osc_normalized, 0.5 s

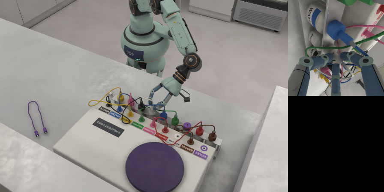R 571 418 125, 68 -35 -64, 60 -24 77, 19, tips 0 -15 146, 16 9 147, -16 9 147. Base. Camera 1342 798 1027, -62 -35 -70, -50 87 1

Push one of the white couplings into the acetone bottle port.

[0.032, -0.010, 0.082, 0.185, 0.203, -0.001, 0.67, 0.000, -0.031, 0.000, 0.005, 0.006, 0.000, -0.006, 0.005, 0.000, 0.000, 0.000, 0.000]
